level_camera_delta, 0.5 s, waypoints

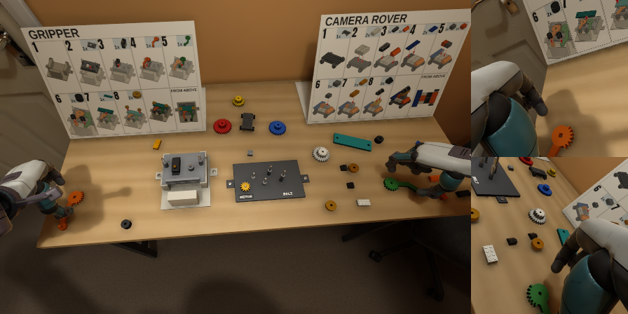R 442 543 238, -1 100 1, -65 -1 76, 42, tips 21 15 149, 22 99 149, 8 54 93. L -425 544 196, -1 100 2, 52 2 -86, 41, tips 21 -15 149, 22 -99 148, 8 -54 93. Base. Camera 601, 0 87 49, 100 0 0

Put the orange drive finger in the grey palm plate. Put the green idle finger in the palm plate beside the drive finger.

R496544510500501500487t503509484i503491487m501500500 L494544510500500500487t503491485i503509488m500500500
